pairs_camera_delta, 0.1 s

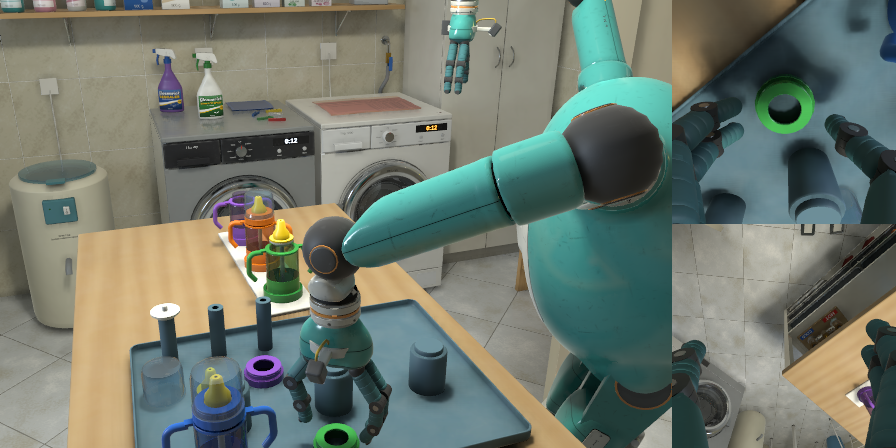R 279 -323 1455, 0 93 37, -35 35 -87, 126, tips 0 -75 146, 12 74 147, -12 74 147. L 1 245 808, 1 93 37, -94 -12 33, 67, tips 0 43 146, 12 -42 147, -12 -42 147. Base. Camera 580, 0 -93 -37

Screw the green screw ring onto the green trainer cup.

R: position x=+0 y=+0 z=+0 | L: position x=-2 y=+17 z=+7 rotation rx=+0.0 ry=+0.0 rz=+0.1 grip=+1 thumb thumb_x=+0 thumb_y=+0 thumb_z=+0 index index_x=+0 index_y=+0 index_z=+0 middle middle_x=+0 middle_y=-1 middle_z=+0 | base forward=+0 left=+0 turn_left=+0.0
